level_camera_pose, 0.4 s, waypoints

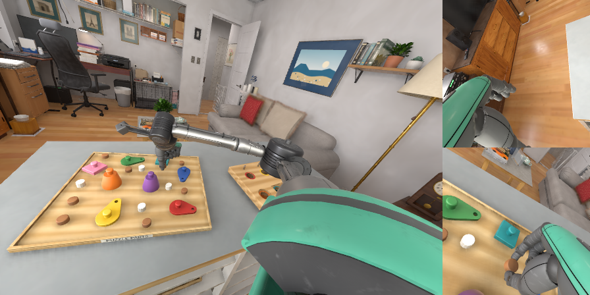R -141 359 451, 0 100 0, -10 0 99, 7, tips 15 31 124, 16 63 126, 7 44 69, -10 40 61, -21 40 55. L -391 30 -84, 0 100 0, 81 0 -58, 96, tips 15 12 123, 21 -106 124, 4 -106 125, -13 -107 122, -28 -104 102. Base. Head -55 20. Camera 415, 10 47 87, 98 -21 0
R465590363500600500490500599007t500500500i500500500m500500500r500500500l500500500 L402507229500600500581500442096t500500500i500500500m500500500r500500500l500500500 B500500500 E500500

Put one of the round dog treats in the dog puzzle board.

R486583366499600501506499600000t501508498i501492498m500500495r500501496l500500497
